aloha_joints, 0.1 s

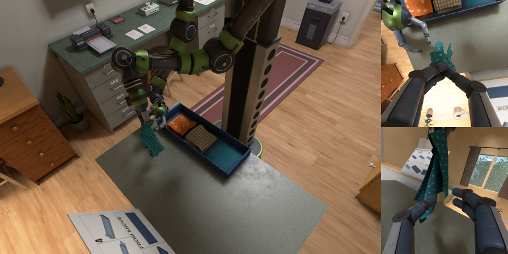R joints -5 8 45 99 -68 -55, 573 7 168, 83 55 10, 50 -81 32, 30, tips 0 -24 145, 12 23 147, -12 23 147. L joints -24 32 76 -43 -111 -94, 617 84 310, 0 0 -100, 23 97 0, 0, tips 0 7 144, 12 -1 145, -12 -4 147. Torso joints 839. Base. Camera 848 657 950, -39 -51 -77, -74 67 -7
[-0.422, 0.555, 1.328, -0.757, -1.929, -1.644, 0.00, 0.000, 0.007, 0.144, 0.012, -0.001, 0.145, -0.012, -0.004, 0.147, -0.082, 0.141, 0.790, 1.732, -1.186, -0.964, 0.23, 0.000, -0.024, 0.145, 0.012, 0.023, 0.147, -0.012, 0.023, 0.147, 0.839, 0.000, 0.000, 0.000]

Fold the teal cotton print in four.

[-0.421, 0.556, 1.327, -0.757, -1.928, -1.644, 0.00, 0.000, 0.002, 0.142, 0.012, 0.002, 0.144, -0.012, 0.002, 0.144, -0.104, 0.182, 0.742, 1.750, -1.170, -0.975, 0.24, 0.000, -0.024, 0.145, 0.012, 0.023, 0.146, -0.012, 0.023, 0.146, 0.839, 0.000, 0.000, 0.000]
